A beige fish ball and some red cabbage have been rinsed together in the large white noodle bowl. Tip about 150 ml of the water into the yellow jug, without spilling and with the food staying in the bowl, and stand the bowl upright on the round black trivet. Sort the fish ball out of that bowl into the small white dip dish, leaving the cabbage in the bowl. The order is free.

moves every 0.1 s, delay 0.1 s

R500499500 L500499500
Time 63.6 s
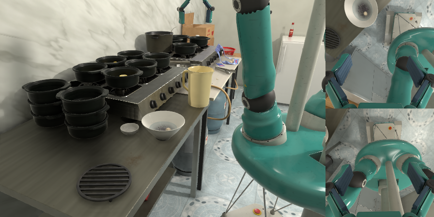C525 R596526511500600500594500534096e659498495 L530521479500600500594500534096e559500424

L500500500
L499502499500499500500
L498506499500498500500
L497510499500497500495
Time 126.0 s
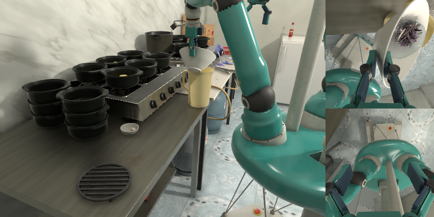C525 R596526512500600500594500534096e659498495 L537559537507597522543477587011e551502455

L501496499
hold
hold
hold
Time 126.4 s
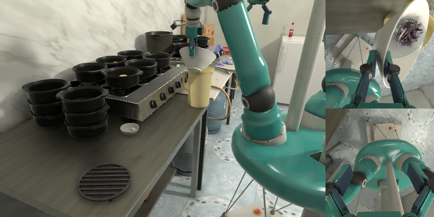C525 R596526511500600500594500534096e659498495 L537559537507597522543477587011e551502455

hold
hold
hold
L501496500501500500500
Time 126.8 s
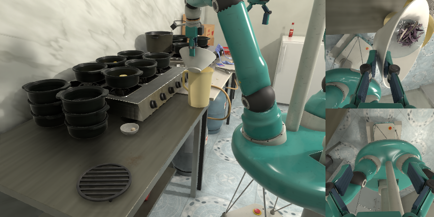C525 R596526511500600500594500534096e659498495 L537559537507597522543477587011e551502455

hold
L501496500501500500500
hold
L501496499501500500500
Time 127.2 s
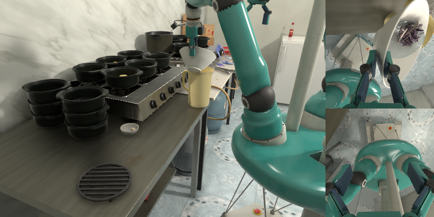C525 R596526512500600500594500534096e659498495 L537559538506598521543478588011e551502455

L500496499500500500500
L500495500
L501496500
hold
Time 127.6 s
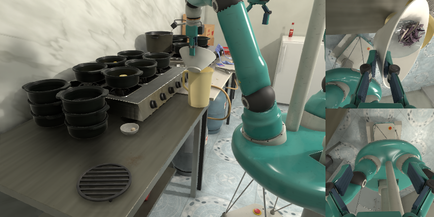C525 R596526512500600500594500534096e659498495 L537558538506598520543480588011e551502456

L501496499501500500500
L501496500500500500500
hold
hold
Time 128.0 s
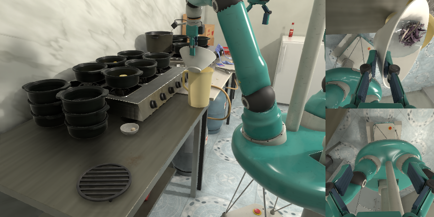C525 R596526511500600500594500534096e659498495 L537559538505598519543481588011e552502457

hold
L501495499501500500500
L501495500500500500500
hold
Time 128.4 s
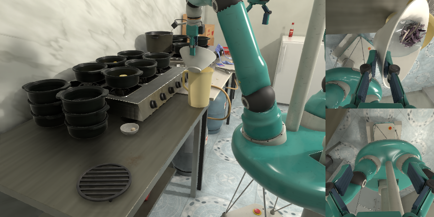C525 R596526511500600500594500534096e659498495 L537558538505598518543482588011e552502457

L500495500
L501495499501500500500
hold
L501496500500500500500
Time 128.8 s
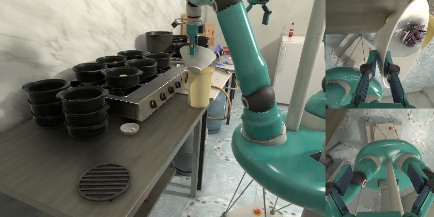C525 R596526511500600500594500534096e659498495 L538558538505598517543482588011e552502458

hold
hold
hold
hold
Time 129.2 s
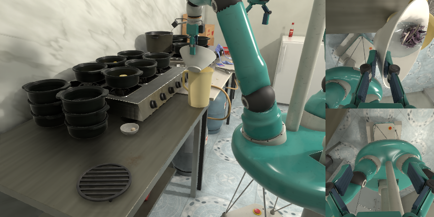C525 R596526512500600500594500534096e659498495 L538558538504599516544484589011e552502459

hold
hold
hold
hold
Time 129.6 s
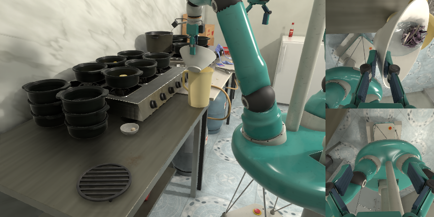C525 R596526512500600500594500534096e659498495 L538558538504599516544483588011e552502459

hold
hold
hold
hold
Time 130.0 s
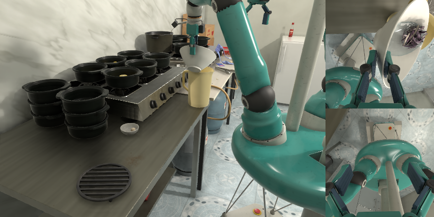C525 R596526511500600500594500534096e659498495 L538558538504599516544483588011e552502458

L501496500500500500500
hold
hold
hold
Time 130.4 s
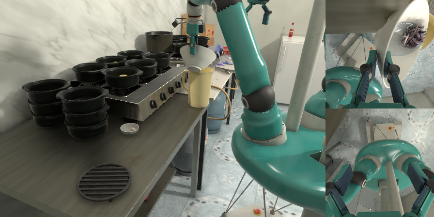C525 R596526512500600500594500534096e659498495 L538557539504599515544485589011e552502459

L501496500
L501496500500500500500
hold
L501496500
